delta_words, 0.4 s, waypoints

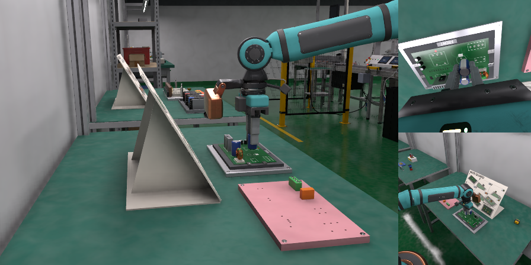R 139 252 1012, 0 100 -1, 19 -1 -98, 24. Camera 321, 0 22 97, 100 1 0

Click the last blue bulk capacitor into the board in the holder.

R down 11 away 6 tipaway 1 cw 2 close 23
